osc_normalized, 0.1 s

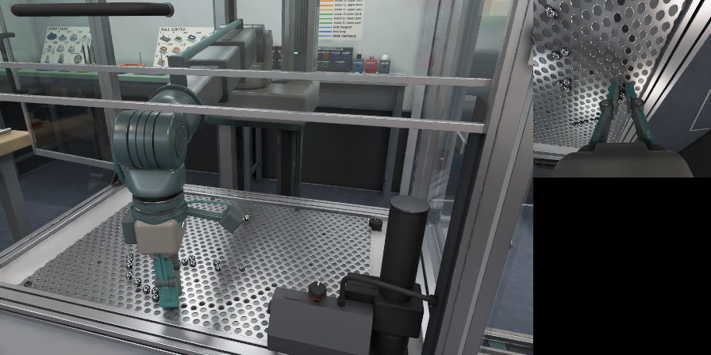R 844 157 20, 0 0 -100, 95 31 0, 11. Camera 1221 408 382, -88 -25 -39, -27 96 0

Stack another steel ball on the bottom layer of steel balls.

[-0.046, 0.002, 0.040, 0.000, 0.000, 0.000, 0.81]
